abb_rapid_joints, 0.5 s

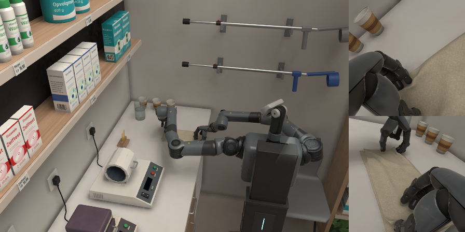R joints 101 -9 -79 59 -104 40 -123, 349 427 929, -18 31 -93, 69 72 10, 29, tips 17 24 124, 26 69 125, 6 70 125, -13 40 67. L joints -33 79 39 93 89 -67 -11, 410 658 930, -10 0 -99, -99 -5 10, 44, tips 17 -17 124, 26 -77 124, 6 -77 124, -13 -40 67. Torso joints 581. Camera -1418 227 2238, 83 17 -54, 20 -98 0
T_ROB_R: MoveAbsJ [100.8,-8.8,-78.9,58.9,-104.1,39.6,-123.3], vmax, fine, tool0;
T_ROB_R: g_MoveTo 28.8;
T_ROB_R: Set_thumb [17.3,24.2,123.8];
T_ROB_R: Set_index [25.5,69.3,124.9];
T_ROB_R: Set_middle [5.6,69.7,124.6];
T_ROB_R: Set_ring [-13.1,40.3,66.6];
T_ROB_L: MoveAbsJ [-32.9,79.3,38.6,93.1,89.0,-66.6,-10.6], vmax, fine, tool0;
T_ROB_L: g_MoveTo 43.8;
T_ROB_L: Set_thumb [17.1,-16.9,123.9];
T_ROB_L: Set_index [26.3,-77.2,124.4];
T_ROB_L: Set_middle [5.6,-77.3,124.2];
T_ROB_L: Set_ring [-13.1,-40.2,66.8];
Set_torso [581.4];

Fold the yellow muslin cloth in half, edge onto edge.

T_ROB_R: MoveAbsJ [100.6,-9.1,-79.1,58.4,-104.2,39.5,-123.5], vmax, fine, tool0;
T_ROB_R: g_MoveTo 65.1;
T_ROB_R: Set_thumb [10.5,-14.1,120.9];
T_ROB_R: Set_index [25.9,69.4,124.9];
T_ROB_R: Set_middle [5.6,69.9,124.7];
T_ROB_R: Set_ring [-13.2,40.3,66.7];
T_ROB_L: MoveAbsJ [-32.6,79.5,38.1,92.7,89.2,-66.6,-10.8], vmax, fine, tool0;
T_ROB_L: g_MoveTo 44.3;
T_ROB_L: Set_thumb [17.2,-16.8,123.9];
T_ROB_L: Set_index [26.3,-77.3,125.1];
T_ROB_L: Set_middle [5.6,-77.5,124.8];
T_ROB_L: Set_ring [-13.1,-40.4,67.3];
